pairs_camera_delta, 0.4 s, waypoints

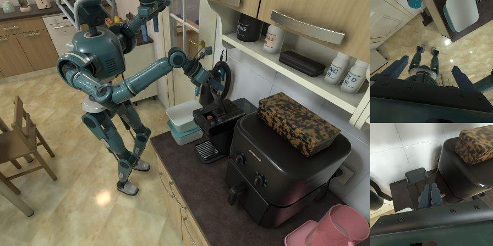R 139 -141 839, 80 43 42, 19 47 -86, 5. L -157 -418 999, 1 73 68, -29 65 -70, 110. Camera 861, -1 -73 -68

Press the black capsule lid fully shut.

R: position x=-40 y=+48 z=+17 rotation rx=+4.5 ry=-13.2 rz=+1.1 grip=+2 | L: position x=+0 y=+0 z=+0
